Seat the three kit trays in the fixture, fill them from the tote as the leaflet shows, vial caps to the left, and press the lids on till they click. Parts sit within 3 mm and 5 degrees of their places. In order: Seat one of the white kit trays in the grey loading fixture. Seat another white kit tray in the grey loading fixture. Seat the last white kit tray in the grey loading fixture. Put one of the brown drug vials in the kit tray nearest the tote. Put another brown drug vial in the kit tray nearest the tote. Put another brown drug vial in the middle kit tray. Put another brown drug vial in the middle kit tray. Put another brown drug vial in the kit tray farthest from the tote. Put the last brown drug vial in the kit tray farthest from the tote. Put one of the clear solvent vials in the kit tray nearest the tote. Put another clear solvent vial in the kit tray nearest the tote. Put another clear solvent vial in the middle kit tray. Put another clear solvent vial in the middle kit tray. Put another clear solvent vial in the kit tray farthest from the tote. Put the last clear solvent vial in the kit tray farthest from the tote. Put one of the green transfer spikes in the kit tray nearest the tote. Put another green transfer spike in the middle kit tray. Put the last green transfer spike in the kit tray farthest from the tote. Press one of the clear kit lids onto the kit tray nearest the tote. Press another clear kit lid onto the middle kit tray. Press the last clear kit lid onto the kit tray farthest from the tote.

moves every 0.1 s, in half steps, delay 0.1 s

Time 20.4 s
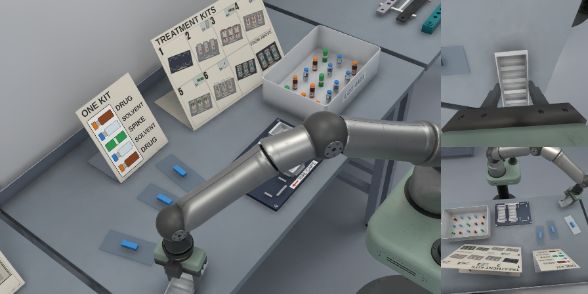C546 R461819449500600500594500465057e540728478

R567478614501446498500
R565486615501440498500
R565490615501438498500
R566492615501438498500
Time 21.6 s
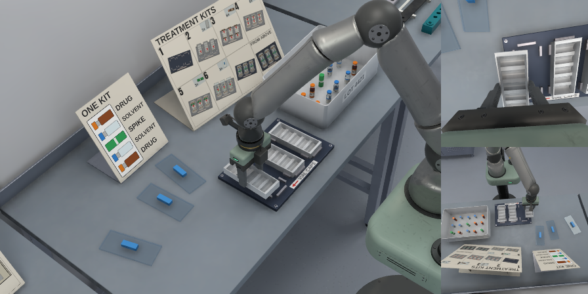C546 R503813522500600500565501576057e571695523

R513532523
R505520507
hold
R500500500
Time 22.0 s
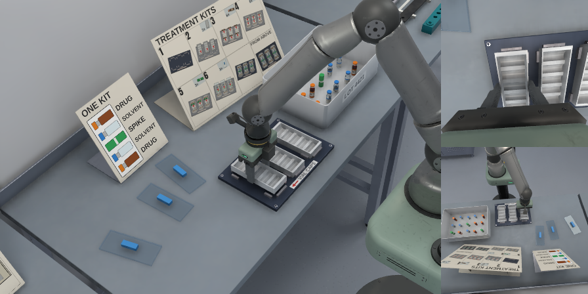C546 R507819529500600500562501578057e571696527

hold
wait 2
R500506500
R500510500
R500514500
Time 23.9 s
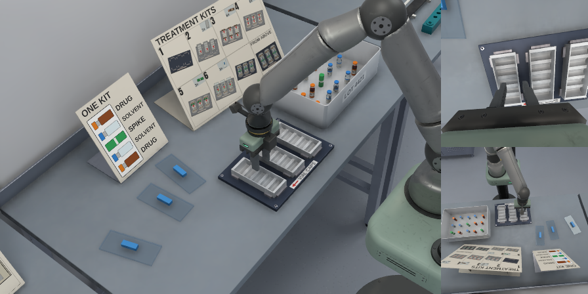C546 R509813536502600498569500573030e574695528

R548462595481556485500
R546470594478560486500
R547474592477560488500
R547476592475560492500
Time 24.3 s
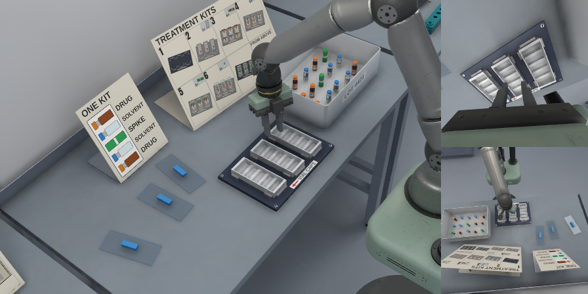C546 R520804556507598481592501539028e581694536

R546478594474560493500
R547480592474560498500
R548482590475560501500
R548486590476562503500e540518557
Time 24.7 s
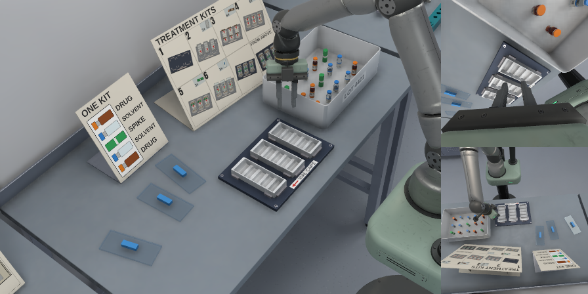C546 R530799577497592460600501493028e587696546

R547496592474560507500
R547510592477556510500
R544528588481552510500
R535546568487538507500
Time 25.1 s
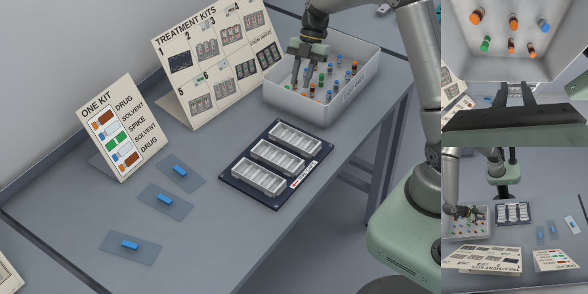C546 R540800597472582451587500451028e595701559

R523560546493522505500
R510556523496510503500
R504542509
R500522500
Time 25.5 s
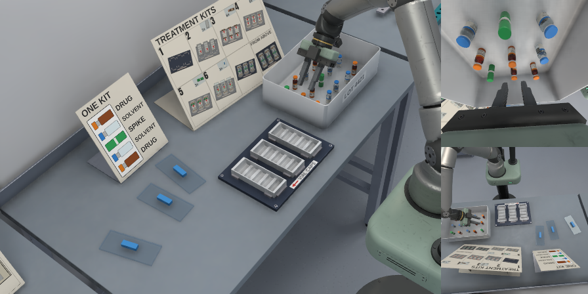C546 R545811606462578451578499438028e598709569

hold
hold
R500500500
R500502500
R500514500
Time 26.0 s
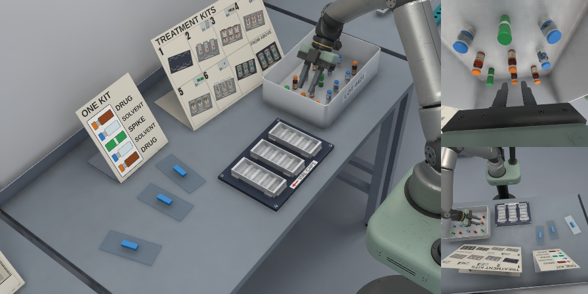C546 R545813606462579452578500438028e598711570

R500526500
R500532500
R500530500
R500522500
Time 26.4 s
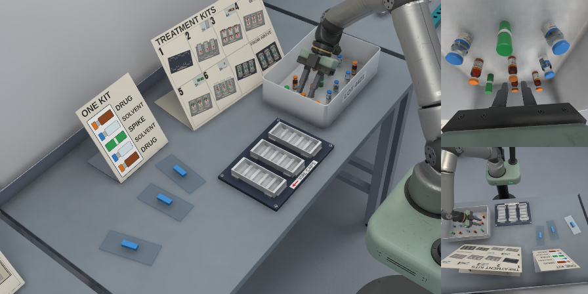C546 R545819606462579451578500438028e597713572

R500514500
hold
hold
R500500500500500500483
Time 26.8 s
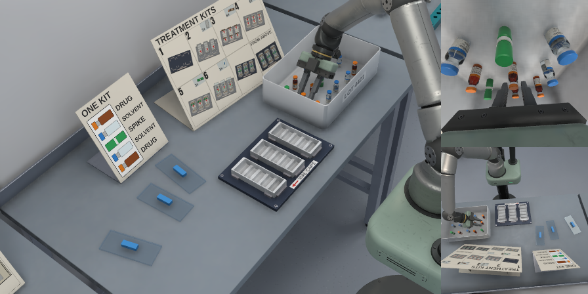C546 R545821606462579451578500438028e597715574

hold
hold
hold
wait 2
R500472500
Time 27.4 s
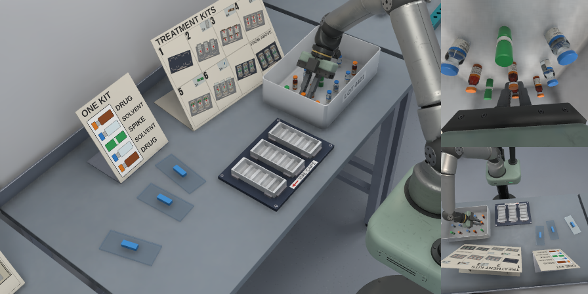C546 R545821606462579451578500438015e597715574

R501440498504500497500
R500410491515500485500
R500394482525498470500
R499400468534498457500
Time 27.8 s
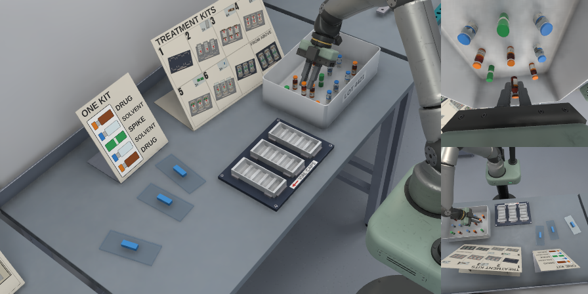C546 R545807605468585458578498438015e597707566

R499420454540496449500
R497450436542494445500
R500476421543492443500
R500500417542490445500
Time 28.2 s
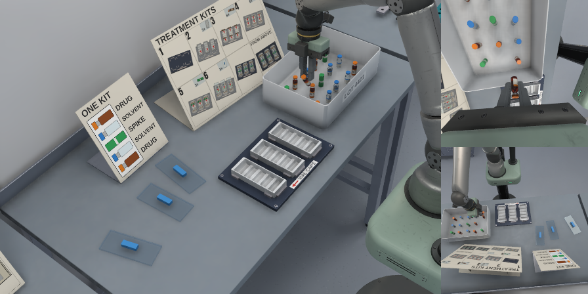C546 R545792593504599485577487438015e591692541

R498518418544488446500
R497532419544484446500
R497540419544482446500
R498544422543482448500e416536461
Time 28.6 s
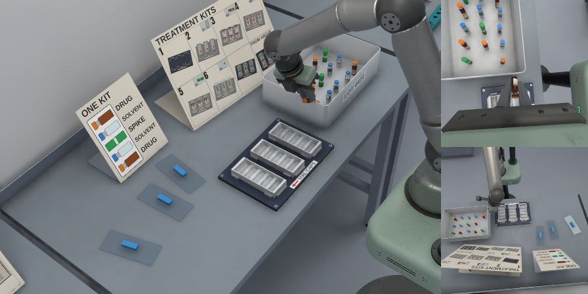C546 R545796575543589519576476440015e582690525

R498548425539482450500e408548461
R499556432530486459500
R497560440521490473500
R500552462511494488500
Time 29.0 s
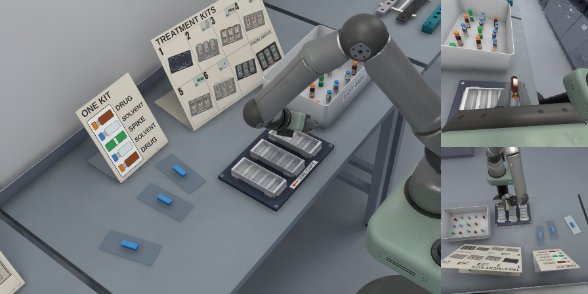C546 R544808559564562545574467441015e563699516

R500540482
R502524496498500499500
hold
R500500500
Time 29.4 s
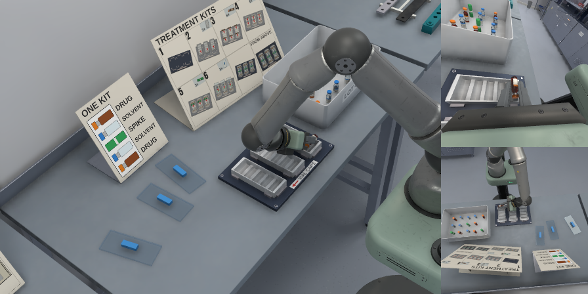C546 R544815556566558548574466442015e554706513

hold
hold
R501504498
R501510498
R500514500
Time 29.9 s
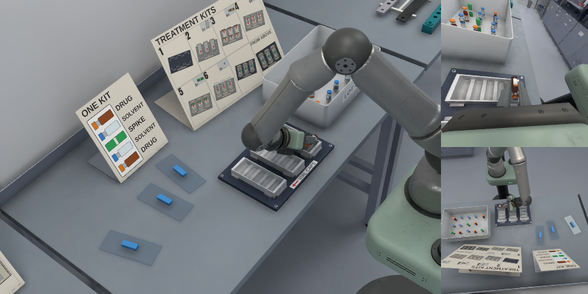C546 R544815555566558548574466442015e554706513

R500516500
R500516500
R500512500502500501513
hold
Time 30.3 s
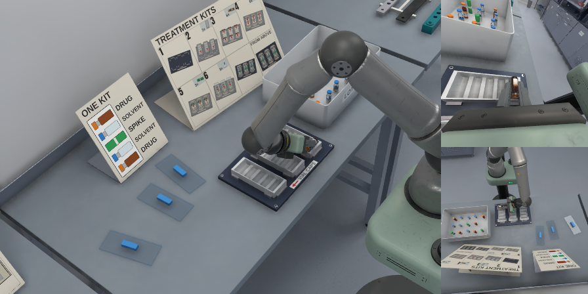C546 R544818555566558548573465442015e552708514

hold
R500500500
hold
hold
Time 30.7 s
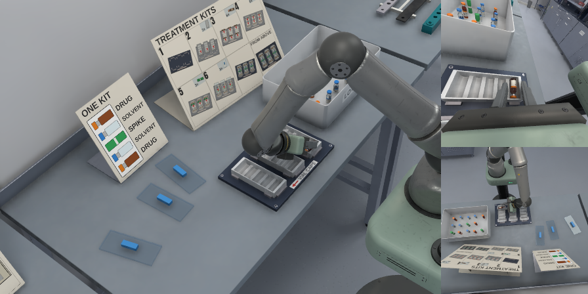C546 R544819555565558549574466441028e552708513

R501472503497500501500
R501442507495502504500
R506424528486508518500
R510420550474514532500
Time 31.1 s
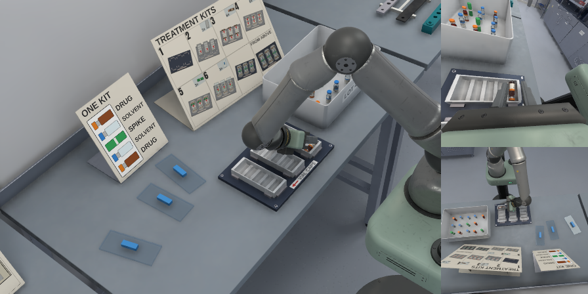C546 R544813556565560547574466442028e556704514

R512434567465518545500
R513456574461518550500
R512476581459516549500
R513486583458514550500
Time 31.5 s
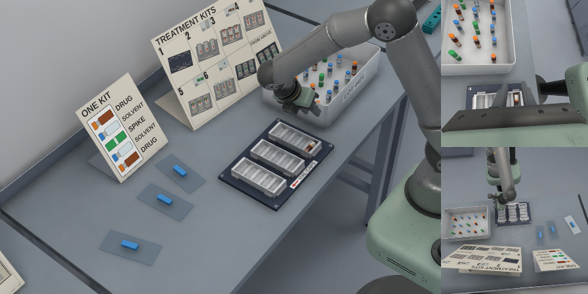C546 R547799570547586522576475440028e579690522

R512494585459512553500
R513500588460512551500
R512508590460510551500
R511514587459506553500
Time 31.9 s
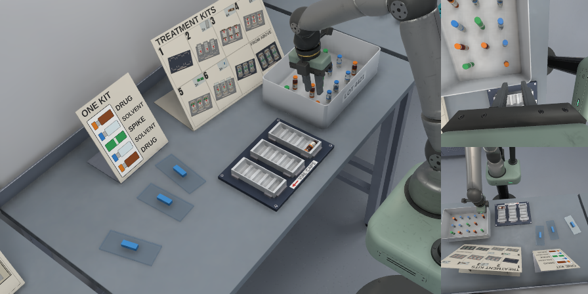C546 R549797588511599490577485438028e590690535

R510522584458504555500e540556622
R509532583458504550500e543576630
R508546572466502539500
R505556555479500527500
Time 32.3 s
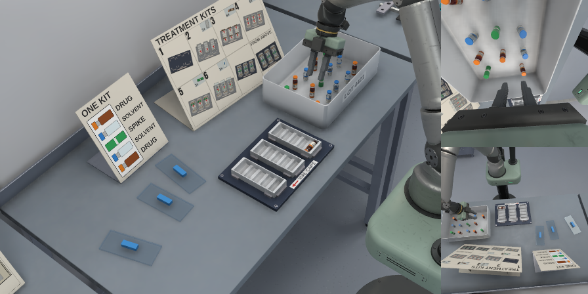C546 R552801608473588461578496438028e598702561

R502552530488500514500
R502542514495500504500
R499524502
hold
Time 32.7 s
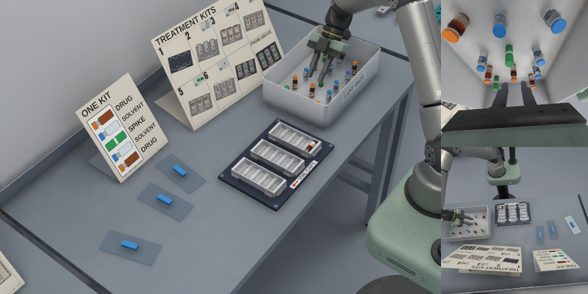C546 R553812616462579452578500438028e601714574

hold
R500500500
R500502500
R500514500
R498526499
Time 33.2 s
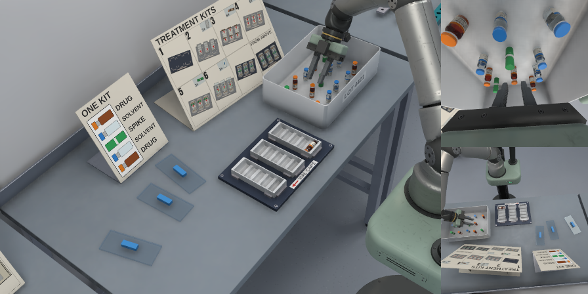C546 R553813616462579452578500438028e601715575

R498532499
R500530500
R500522500
R500514500
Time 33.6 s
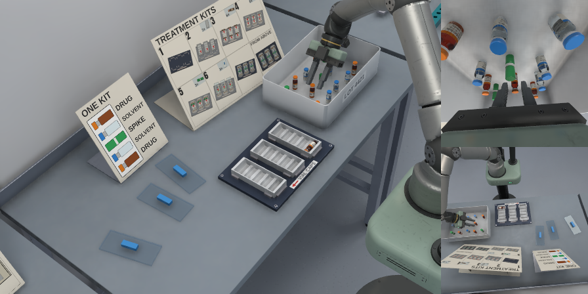C546 R552819616462579452578500438028e600718577

R500508500
hold
hold
R500498500500500500483
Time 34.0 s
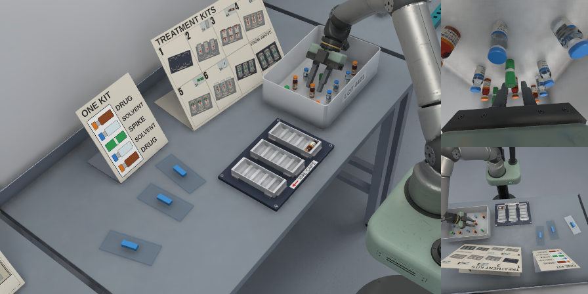C546 R552821616462579452578500438028e600719578

hold
R500500500
hold
hold
hold
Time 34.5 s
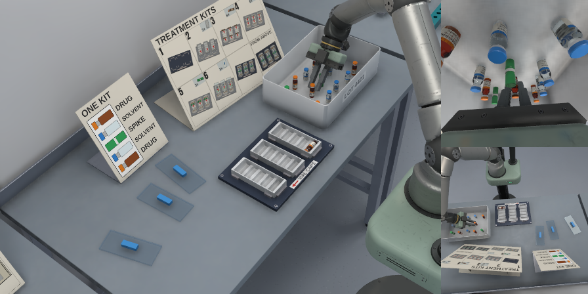C546 R553821616462579452578500438015e600719578

R500472500
R497440494503500499500
R484420474518500491500
R469414455536502483500
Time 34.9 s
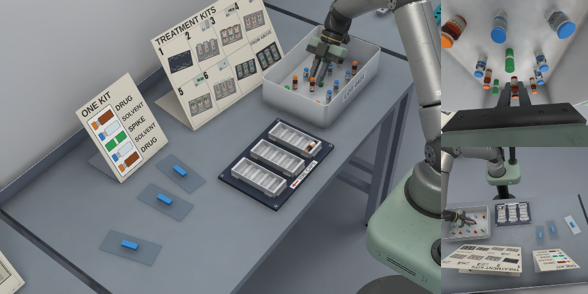C546 R552813615463581454578501438015e600715575

R461424441550502474500
R460444439557504469500
R458462438560506468500
R457466435561506469500
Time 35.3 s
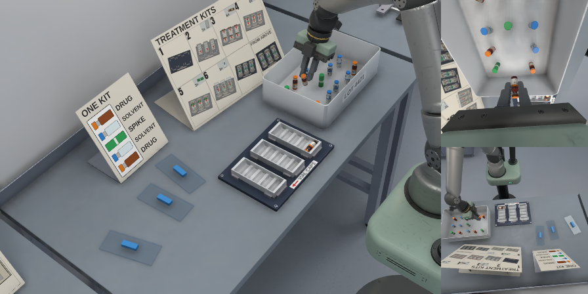C546 R543798602480597490578509438015e595694547

R457474435558508471500e486466396
R458482438551510475500
R459494440551510475500
R457504439551512475500
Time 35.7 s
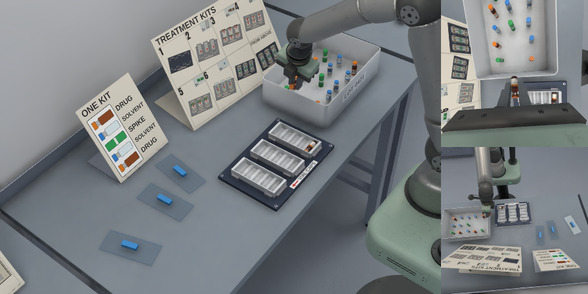C546 R534793588501595531577520439015e592686524

R459518440554516474500
R464540448557518473500
R467560456556516475500
R477574470544514480500
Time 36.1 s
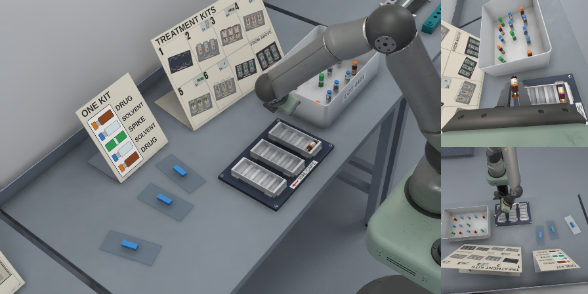C546 R526800575523573565575529440015e574691511

R489574483529510488500
R497560492513506493500
R499540497
R500518500500500500500
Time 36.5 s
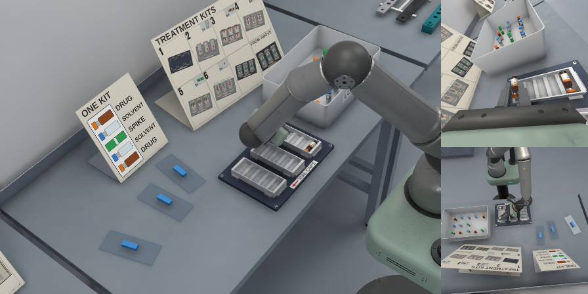C546 R524814572533557575574534442015e553706503

hold
hold
hold
R502506501
R503510499
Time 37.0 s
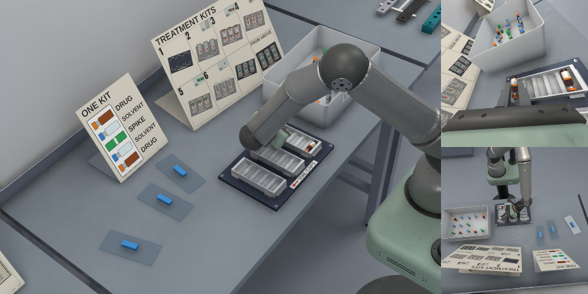C546 R523815572533557575574534442015e551708503

R500514500
R500516500
R500514500
R500510500499500502513
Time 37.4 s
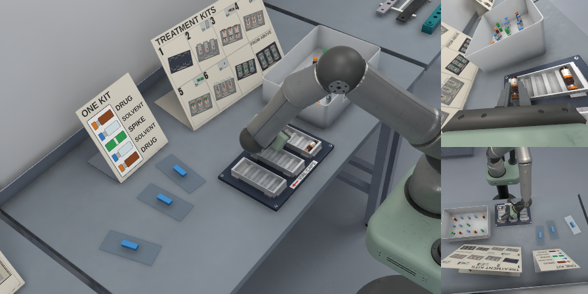C546 R524818572533557575574534442015e550710503

R500506500
R500504500500500500500
hold
R500500500
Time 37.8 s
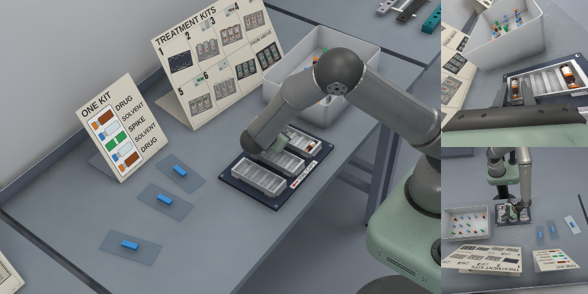C546 R524819572532558575574534442028e549711503

hold
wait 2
R502472501497500501500
R504444502494496503500
R511428510477486510500
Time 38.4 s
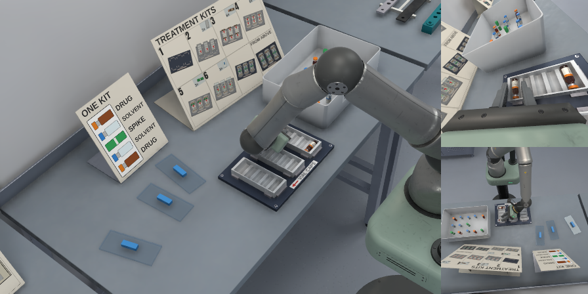C546 R524817572532558575574534442028e551709503

R520430517457478518500
R530442525446476522500
R532456526445474523500
R532470530446476522500
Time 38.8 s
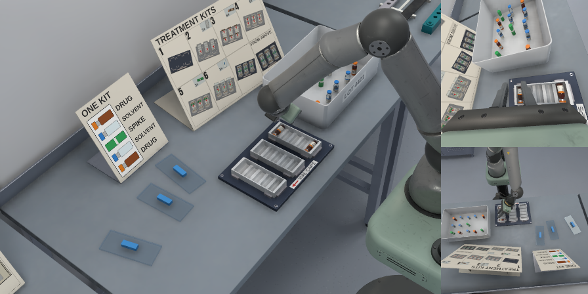C546 R528803575515580558578527444028e575691512

R536478530450480519500
R537490533451482517500
R540496532448482518500
R541500535446482517500
